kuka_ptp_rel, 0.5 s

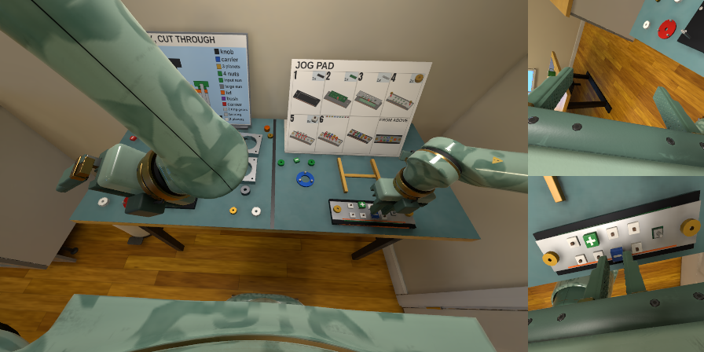R joints 101 66 -118 123 -127 80 37, 387 -303 831, 0 1 -100, -1 -100 -1, 20. L joints 152 0 -134 138 157 -105 139, 291 242 1047, 3 85 -53, 20 -52 -83, 110. Torso joints 287. Base. Camera 158 3 1311, 56 3 -83, 5 -100 0

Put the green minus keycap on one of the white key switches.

R: PTP_REL {A1 -3.73, A2 -18.87, A3 8.49, A4 -15.58, A5 5.19, A6 3.63, A7 24.03}
L: PTP_REL {A1 -0.47, A2 -0.17, A3 -0.16, A4 -0.12, A5 -0.32, A6 0.18, A7 0.14}
SET_torso({t1 1.9})
